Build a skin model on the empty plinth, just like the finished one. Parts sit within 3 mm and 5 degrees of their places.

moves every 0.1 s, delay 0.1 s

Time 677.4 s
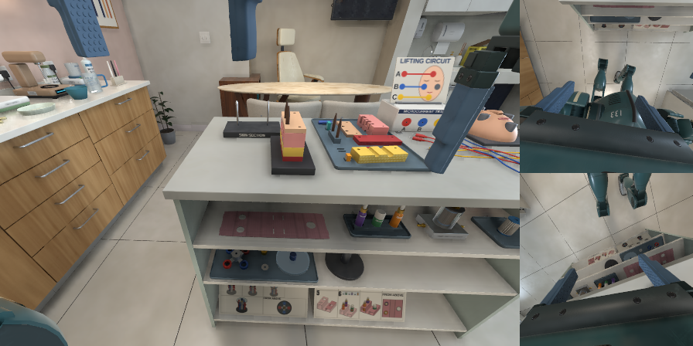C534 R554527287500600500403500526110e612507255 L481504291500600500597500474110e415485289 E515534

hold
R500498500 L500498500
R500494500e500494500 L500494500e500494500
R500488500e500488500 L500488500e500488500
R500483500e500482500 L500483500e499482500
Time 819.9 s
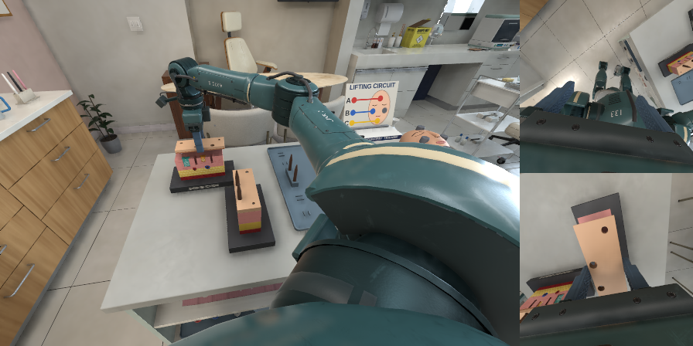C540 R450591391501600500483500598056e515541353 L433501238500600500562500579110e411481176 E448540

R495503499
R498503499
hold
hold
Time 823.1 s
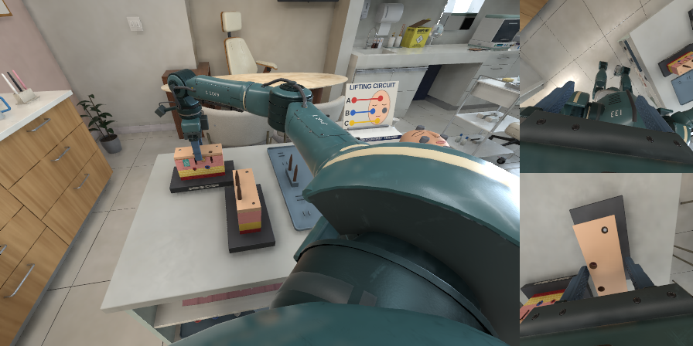C540 R449597390500600500482500598066e513544353 L433501238500600500562500579110e410481176 E448540

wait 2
R500498501
R500496500
R500493500
R501491500
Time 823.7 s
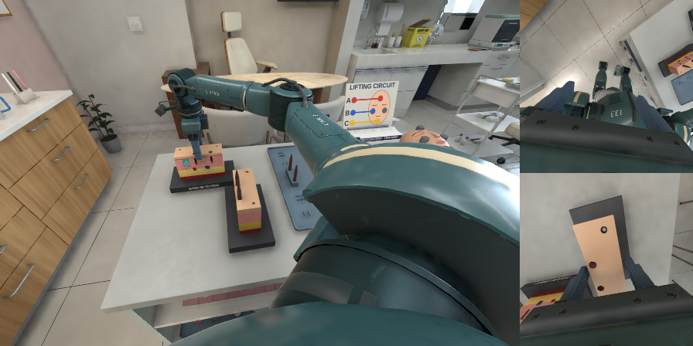C540 R449596390500600500481500598066e513543353 L433501238500600500562500579110e410481176 E448540

R503490500
R505490499
R508492500
R512494501
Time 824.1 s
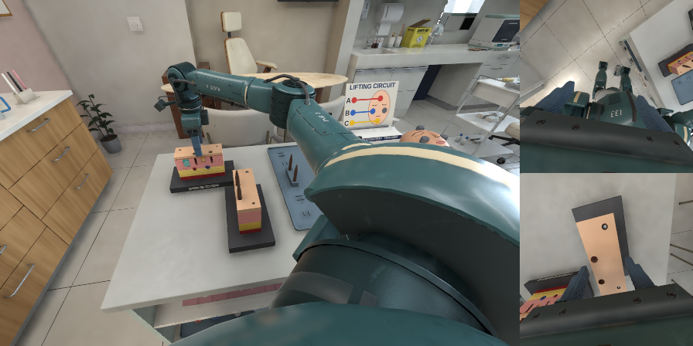C540 R450592390500600500482500598066e516541353 L433501238500600500562500579110e410481176 E448540

R516497502
R519499502
R523501501
R525501501500500500496
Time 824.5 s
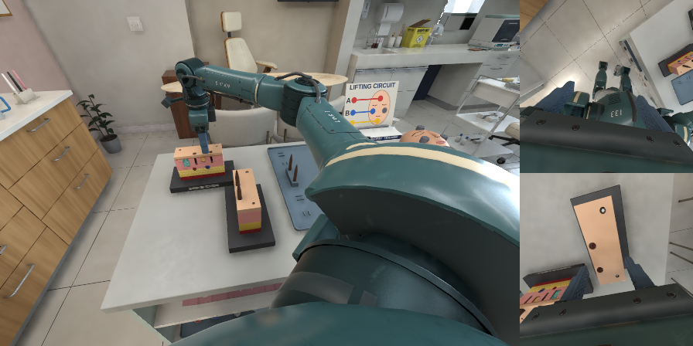C540 R457591391500600500481500598066e524541354 L433501238500600500562500579110e410481176 E448540

R529500502
R531499502500500500492
R533499503
R533500503499500500496
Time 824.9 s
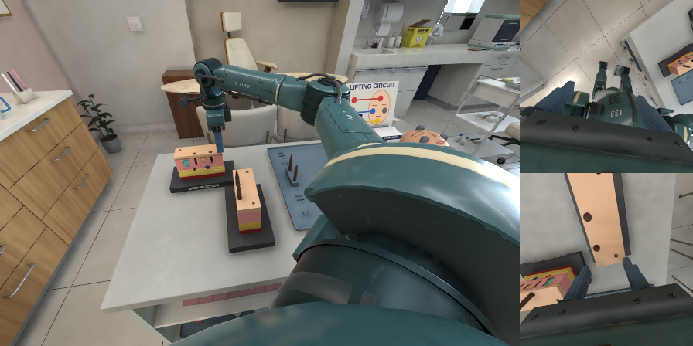C540 R469591392500600500482500598057e536542354 L433501238500600500562500579110e410481176 E448540

R534500503
R535500503500500500496
R535500503
R536500502500500500496
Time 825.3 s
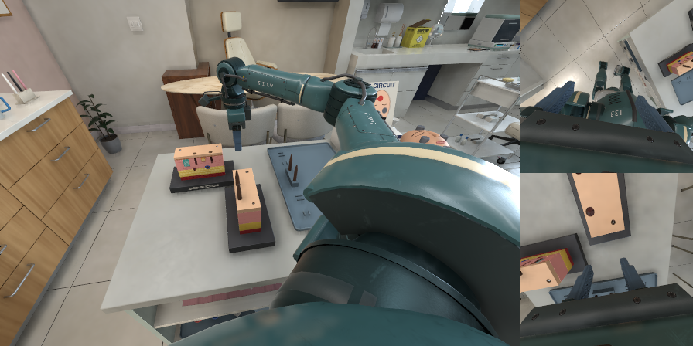C540 R484591393500600500482500598049e549542352 L433501238500600500562500579110e410481176 E448540

R536500502
R536500502499500499495
R535499503
R535499503500500500496
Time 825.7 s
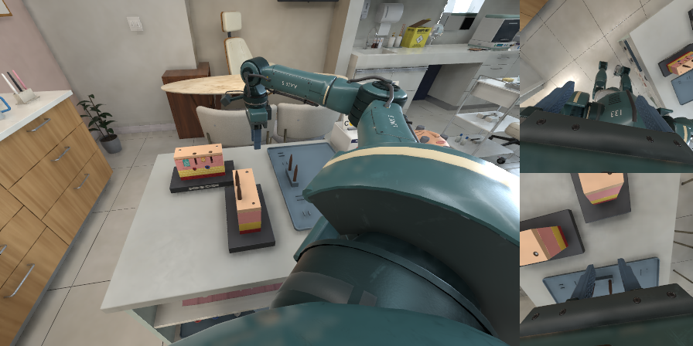C540 R499591394500600500481500598040e560542348 L433501238500600500562500579110e410481176 E448540

R533501503
R531504503500500500496
R529505502
R527506502
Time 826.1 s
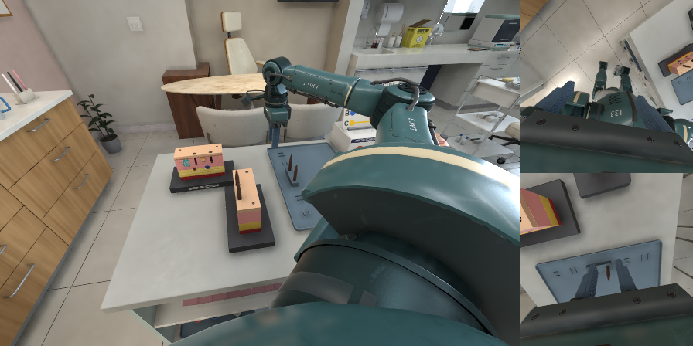C540 R513591395500600500481500598032e569542344 L433501238500600500562500579110e410481176 E448540

R524507501
R521508501
R517509501
R514510501
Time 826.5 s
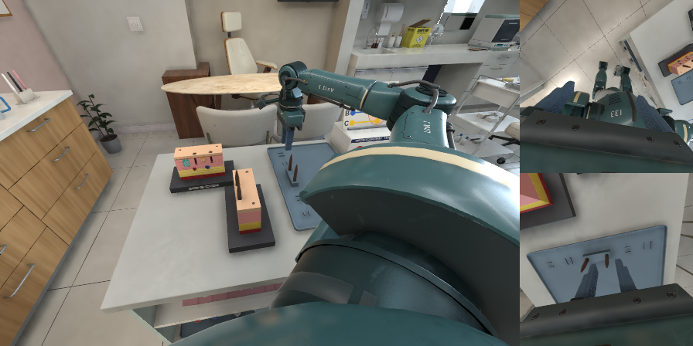C540 R522594395500600500482500598032e574541340 L433501238500600500562500579110e410481176 E448540

R510510501
R506509501
R503507500
R501506500
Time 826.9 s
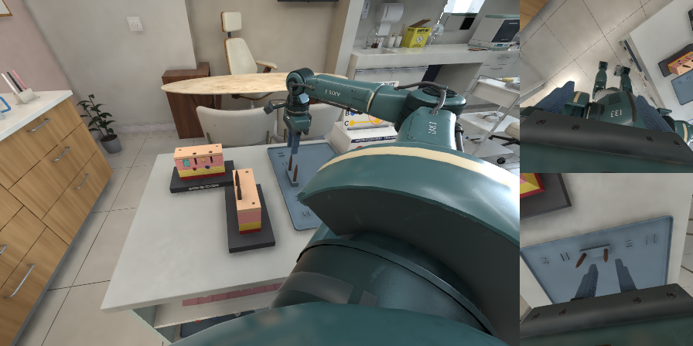C540 R526598396500600500482500598032e575541339 L433501238500600500562500579110e410481176 E448540

R500505500
R500504500
hold
hold
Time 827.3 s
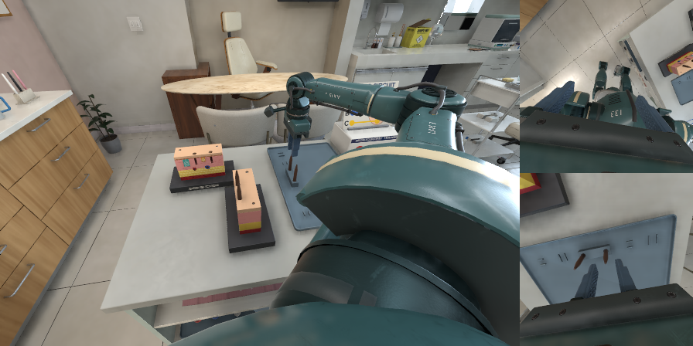C540 R526600396500600500482500598032e575541339 L433501238500600500562500579110e410481176 E448540

hold
R500501500
R500502500
R499504500
R499506500
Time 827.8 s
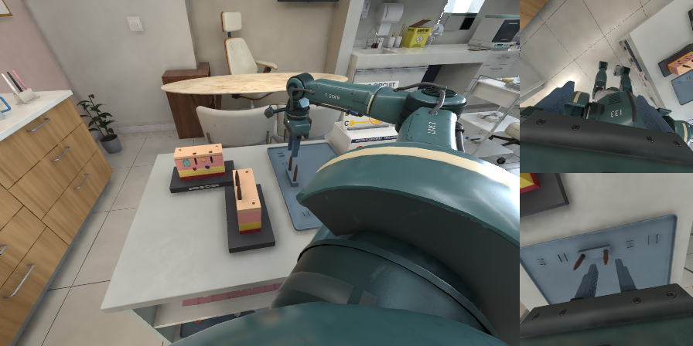C540 R526601396500600500482500598032e575542339 L433501238500600500562500579110e410481176 E448540

R500508499
R500510499500500500497
R500511500500500500507
R500511500500500500497
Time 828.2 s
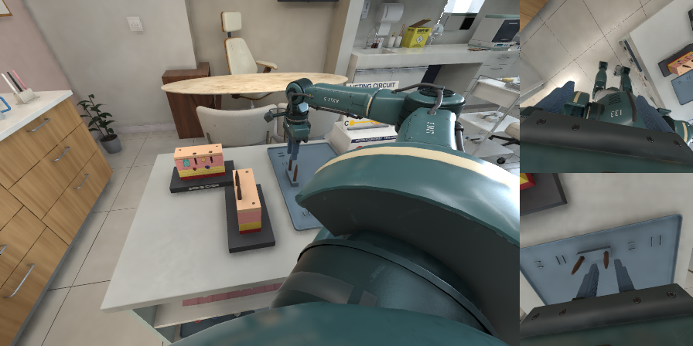C540 R526605395500600500482500598029e575542339 L433501238500600500562500579110e410481176 E448540

R499511500
R499512500500500500496
R499511500
R500510500500500500497
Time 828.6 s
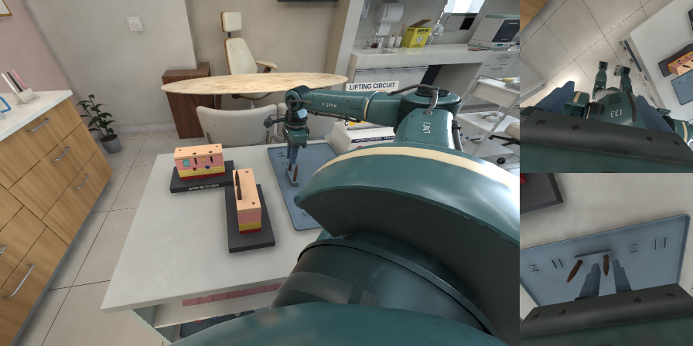C540 R526610395500600500482500598023e574542340 L433501238500600500562500579110e410481176 E448540

R500508500
R500507500
R500505500
R500503500
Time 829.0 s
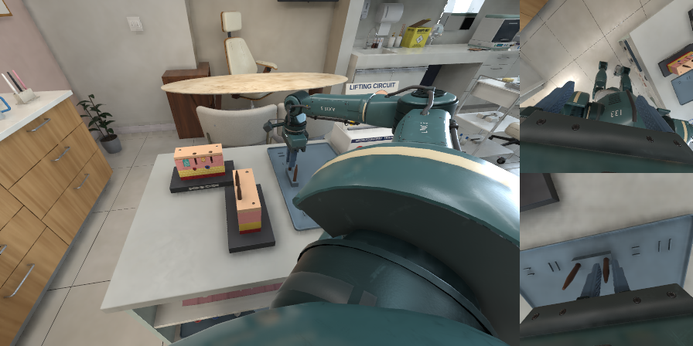C540 R526613395500600500482501598020e574542340 L433501238500600500562500579110e410481176 E448540

hold
R500501500
R500500500500500500480
hold
hold
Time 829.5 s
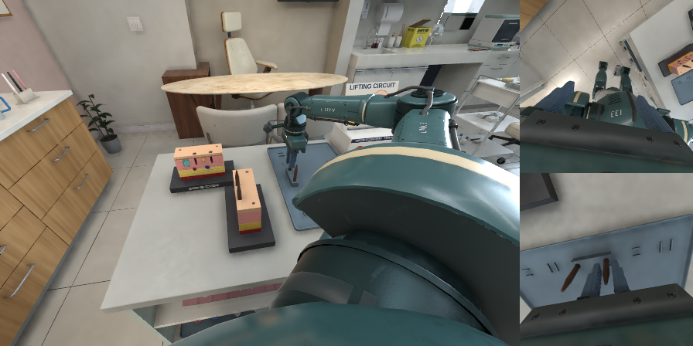C540 R526613395500600500482501598011e574542340 L433501238500600500562500579110e410481176 E448540

R500500500
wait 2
R500499499
R500498499
R500496500
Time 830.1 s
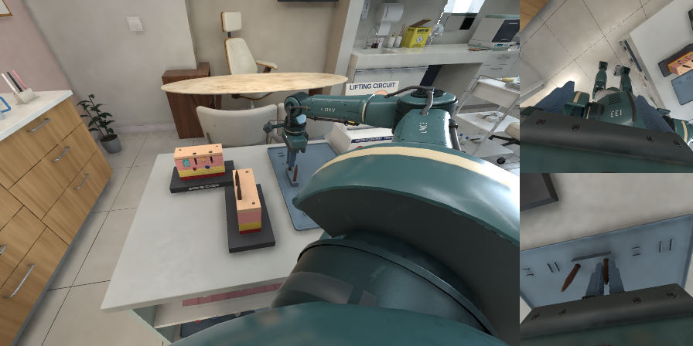C540 R526613395500600500482501598010e574542340 L433501238500600500562500579110e410481176 E448540

R500493500
R500490500
R501489500
R500487500
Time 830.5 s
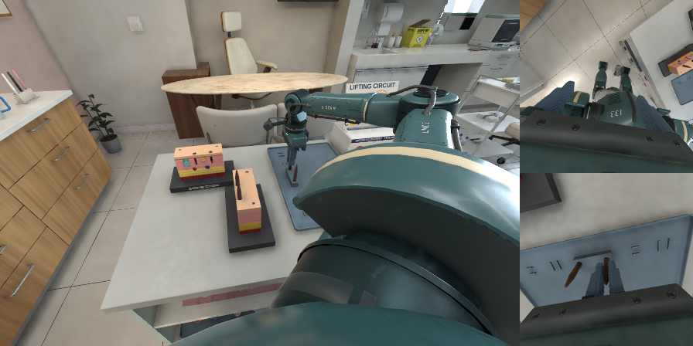C540 R526610395500600500482500598010e575542340 L433501238500600500562500579110e410481176 E448540

R500486500
R500485500
R500484501
R500483500
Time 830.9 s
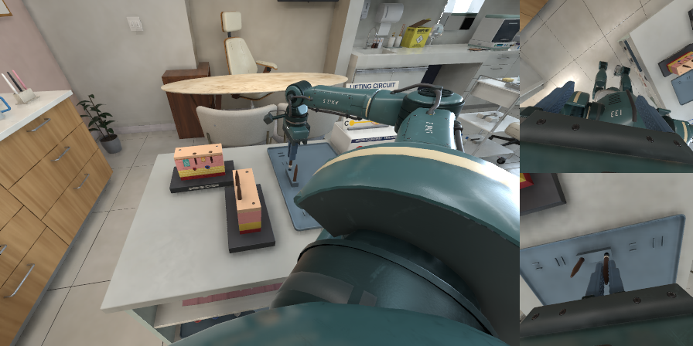C540 R526604395500600500482500598010e575542339 L433501238500600500562500579110e410481176 E448540

R500482500
R499481499
R497481499
R493481499
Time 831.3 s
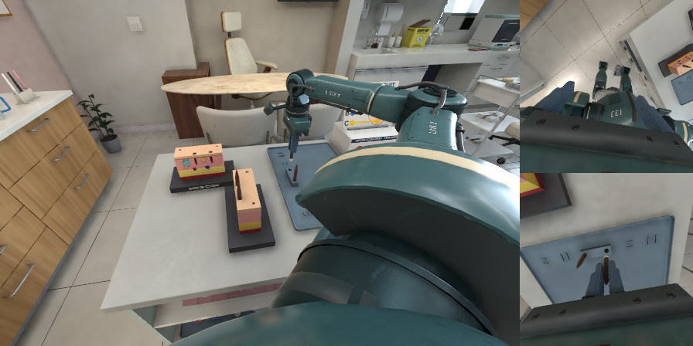C540 R526596395500600500482500598010e575541339 L433501238500600500562500579110e410481176 E448540

R490482500
R487483499
R484483498
R480484497
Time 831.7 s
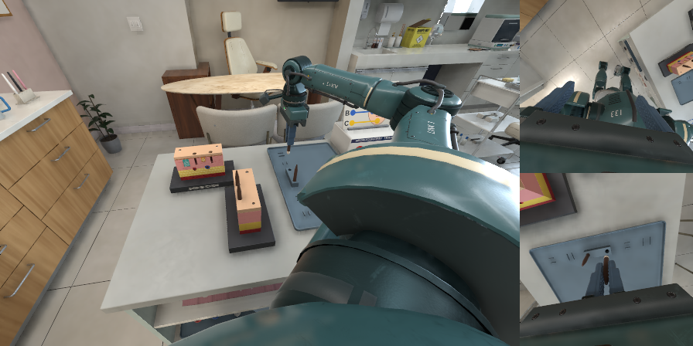C540 R521589395500600500482500598010e572541341 L433501238500600500562500579110e410481176 E448540

R478485497
R477486498
R476488498e484496509
R474490497 Le500500500
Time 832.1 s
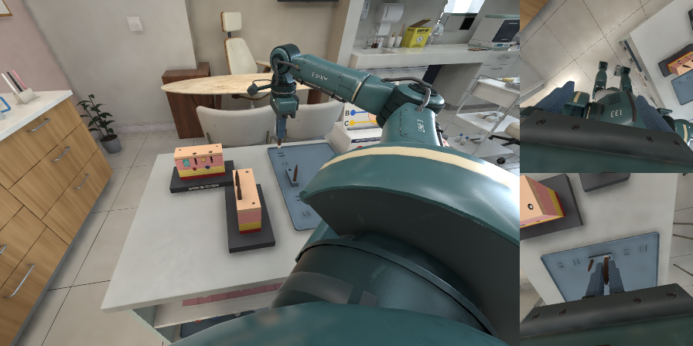C540 R512582394500600500482501598010e566541345 L433501238500600500562500579110e410481175 E448540

R471492496e481495509
R468495496 Le501503501
R467496496e478494509
R467499496 Le502504501
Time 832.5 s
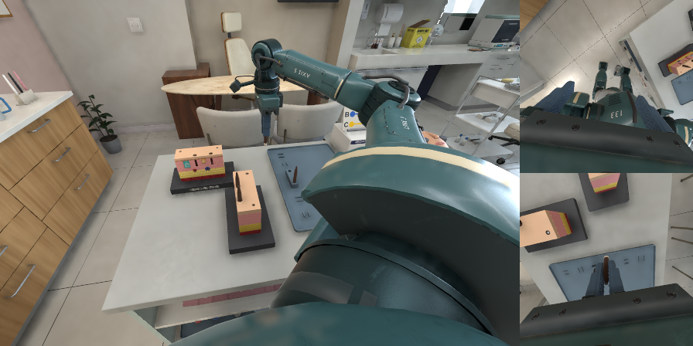C540 R499580392500600499482501598010e557541349 L433502238500600500562500579110e410481175 E448540

R466497496e477493508
R467501495 Le502504501
R467498496e476493506
R468502495 Le501505502
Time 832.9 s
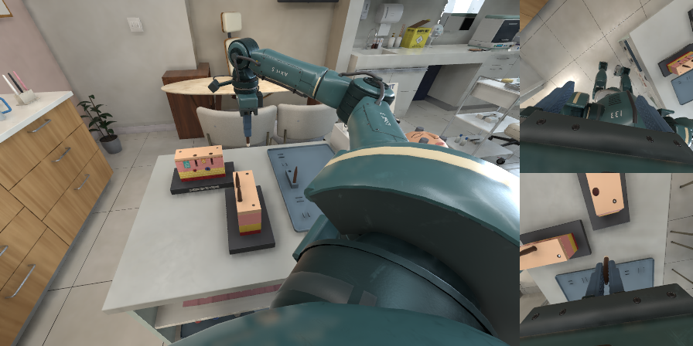C540 R485579391500600499482501598010e546540353 L433502238500600500562500579110e410481175 E448540

R467499495e475494504
R468502495
R469499496
R471501496
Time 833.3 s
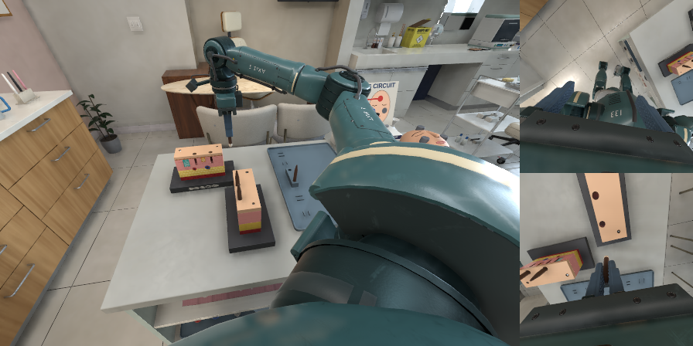C540 R472579389501600499482501598010e535538354 L433501238500600500562500579110e410481176 E448540

R471500496
R472500497
R473500498
R475500498
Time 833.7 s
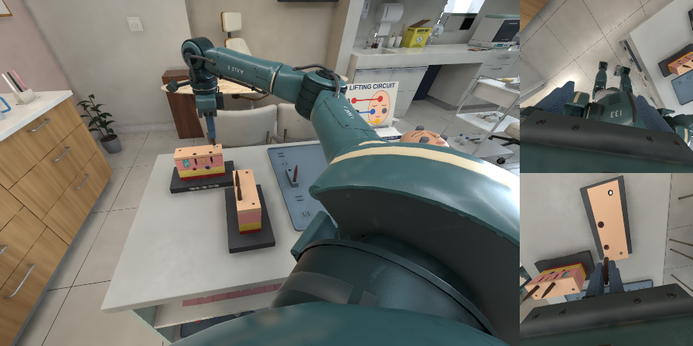C540 R460579387501600499482501598010e524538354 L433501238500600500562500579110e410481176 E448540

R478500498
R481500497
R483501497
R486503498
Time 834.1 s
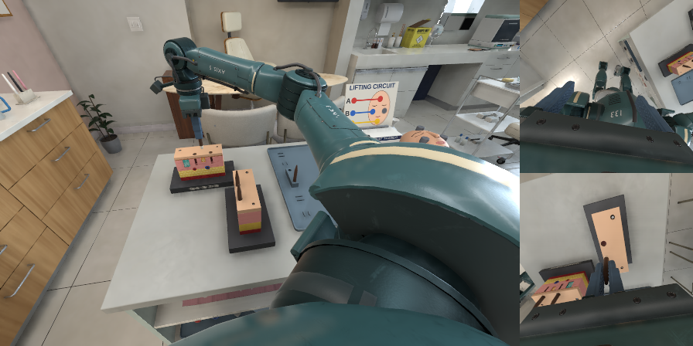C540 R451580386500600499482501598010e516537353 L433501238500600500562500579110e410481176 E448540

R489504498
R493504499
R496504499
R498504499
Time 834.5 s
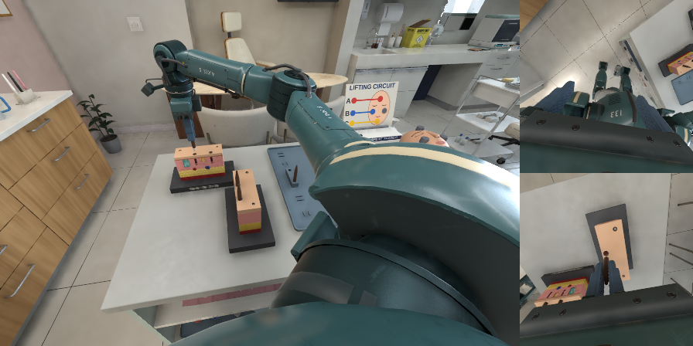C540 R447581386500600500482501598010e513538353 L433501238500600500562500579110e410481176 E448540

R499503500
R500502500
R500502500
hold
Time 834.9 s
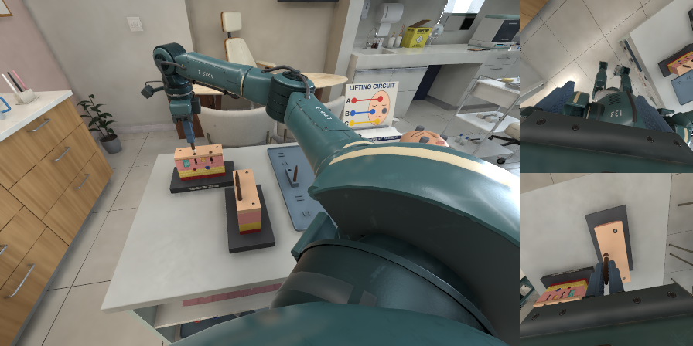C540 R446582385500600500482500598010e513538353 L433501238500600500562500579110e410481176 E448540

hold
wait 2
R500501500
R500502500
R500503499
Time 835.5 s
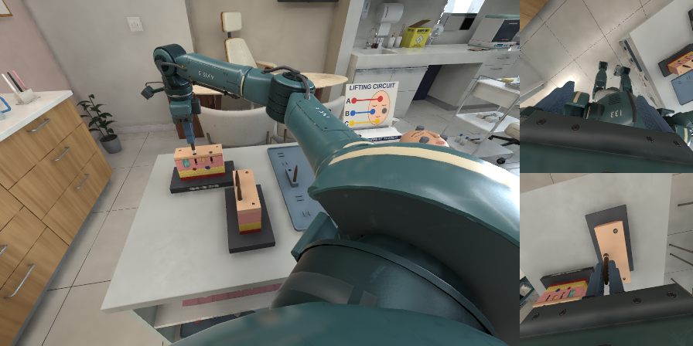C540 R446583385500600500482500598010e513539353 L433501238500600500562500579110e410481176 E448540

R500504499
R499504500
R500505500
R500505500
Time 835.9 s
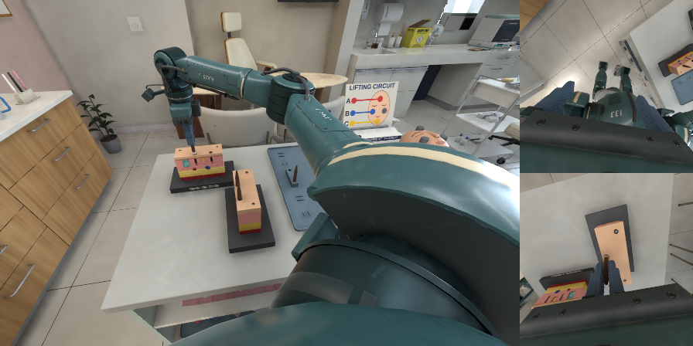C540 R446585385500600500482501598010e513539353 L433501238500600500562500579110e410481176 E448540

R500505500
R500505500
R500506500
R501506500
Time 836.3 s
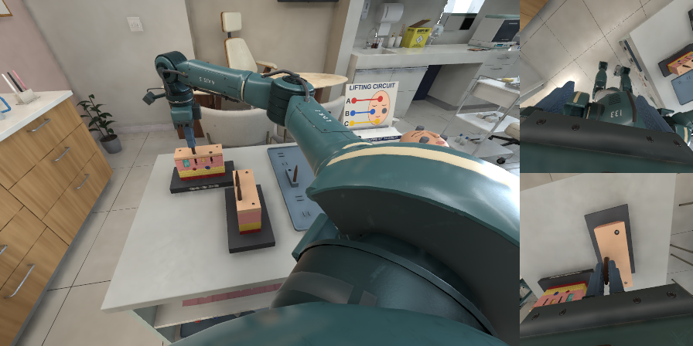C540 R446587385500600500482500598010e513540353 L433501238500600500562500579110e410481176 E448540

R501506500
R501507500
R500507500
R500506500
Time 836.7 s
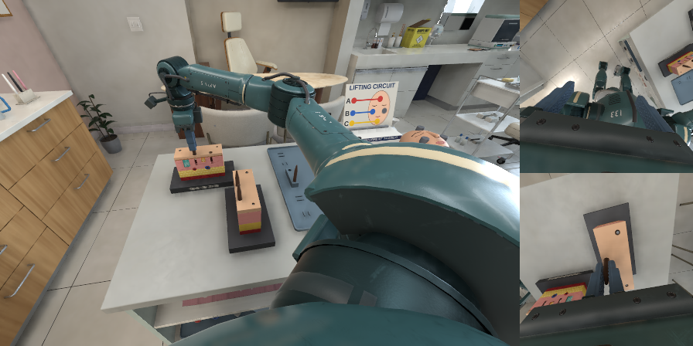C540 R446590385500600500482501598010e514542353 L433501238500600500562500579110e410481176 E448540

R500506500
R500506500
R500505500
R500504500
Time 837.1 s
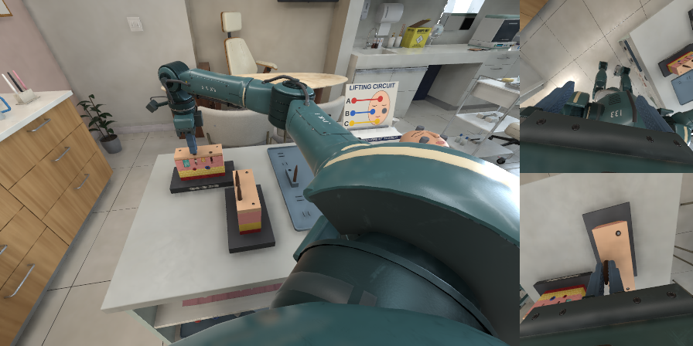C540 R446592385500600500482500598010e514543353 L433501238500600500562500579110e410481176 E448540

R500503500
R500503500
hold
R500502500
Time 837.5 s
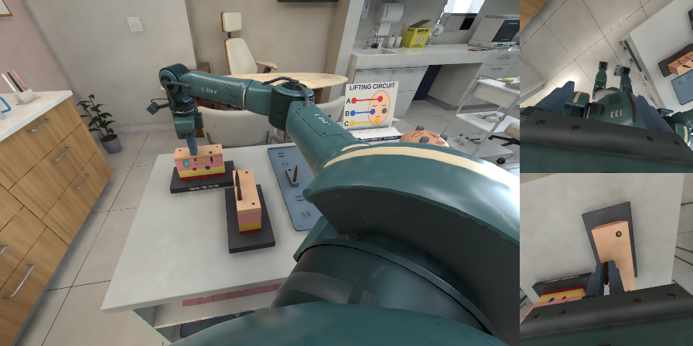C540 R446593385500600500482501598010e514543353 L433501238500600500562500579110e410481176 E448540

hold
hold
hold
R500499500500500500521
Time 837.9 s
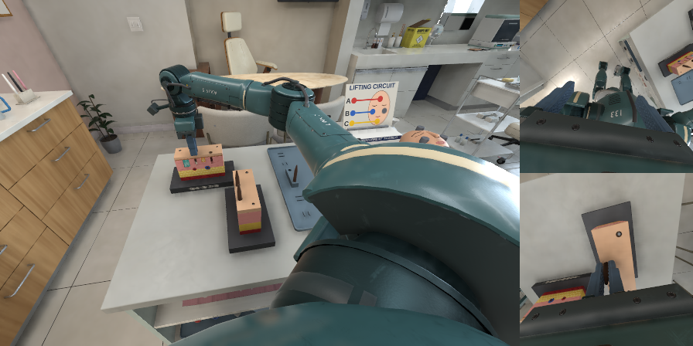C540 R446594385500600500482500598010e514543353 L433501238500600500562500579110e410481176 E448540

hold
hold
hold
hold
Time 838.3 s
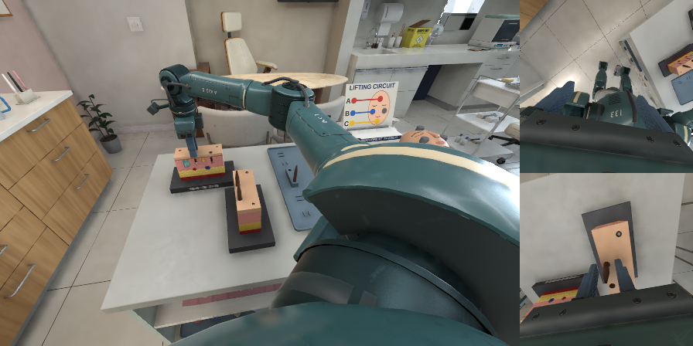C540 R446593385500600500482501598031e514543353 L433501238500600500562500579110e410481176 E448540

hold
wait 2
R500498500
R500496500
R500492500
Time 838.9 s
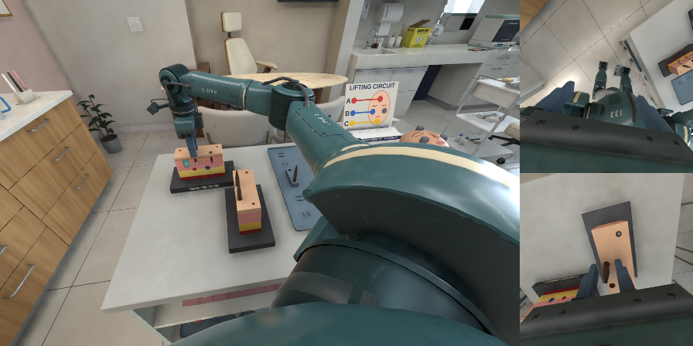C540 R446592385500600500482500598031e514543353 L433501238500600500562500579110e410481176 E448540

R500489500
R500487500
R499485500
R499484500
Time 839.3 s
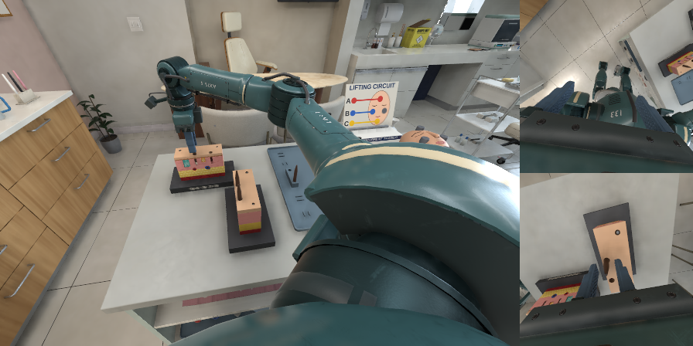C540 R446587385500600500482500598031e514541353 L433501238500600500562500579110e410481176 E448540

R500485500
R500486500
R500487500
R502491500
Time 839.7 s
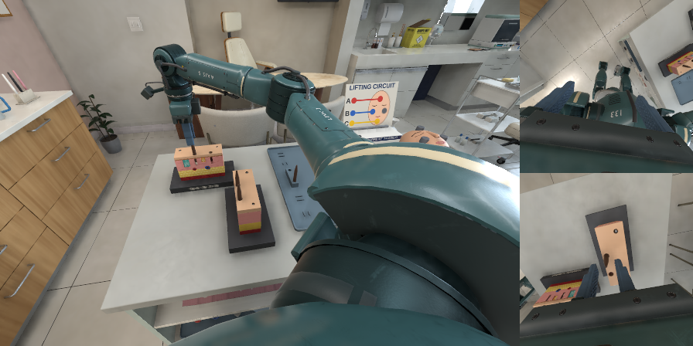C540 R446581385500600500482501598031e513538353 L433501238500600500562500579110e410481176 E448540

R504494500
R509497500
R513499500
R518500500
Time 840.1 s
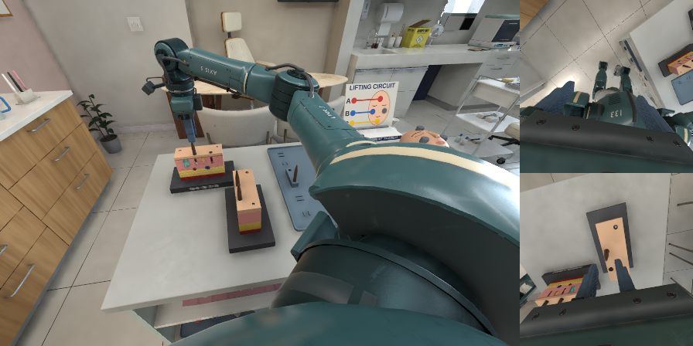C540 R450580385500600500482500598031e516538353 L433501238500600500562500579110e410481176 E448540

R521500499
R524501498
R527501498
R529501499
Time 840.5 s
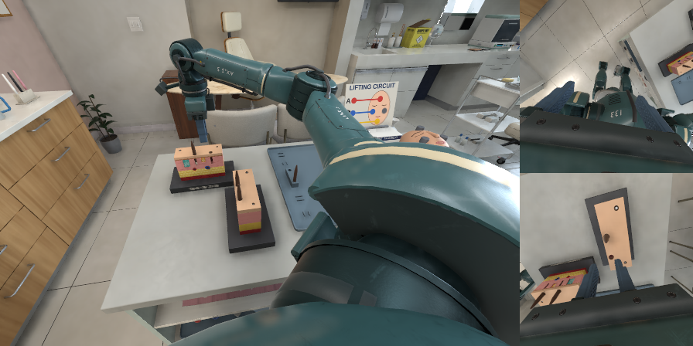C540 R460580384500600500482500598031e527539354 L433501238500600500562500579110e410481176 E448540

R531501499
R534500498
R536499497
R537499498
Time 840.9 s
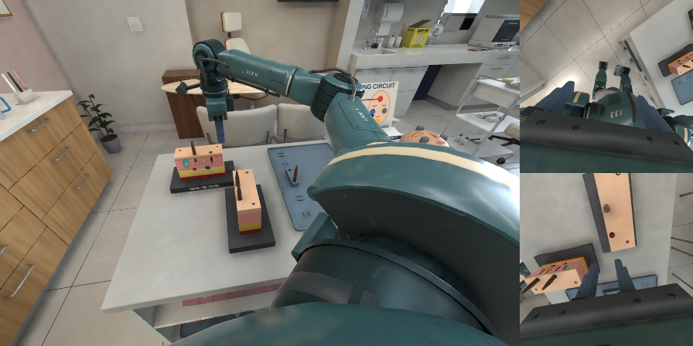C540 R474580384500600500482500598031e541540354 L433501238500600500562500579110e410481176 E448540

R537499499
R538500498
R538502497
R539505497
